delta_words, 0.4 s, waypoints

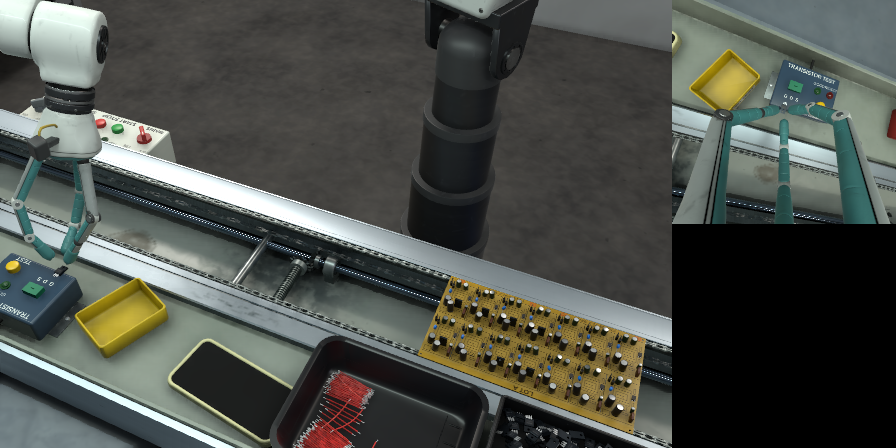R -382 662 610, -20 89 -40, -83 7 56, 16, tips 0 -15 200, 12 7 199, -12 7 199. Base. Camera 730, 0 71 71, 100 0 0

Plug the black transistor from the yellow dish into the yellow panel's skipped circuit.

R right 5 down 6 away 7 tipnear 2 ccw 37 tipleft 28t500500500i500500500m500500500 B500500500
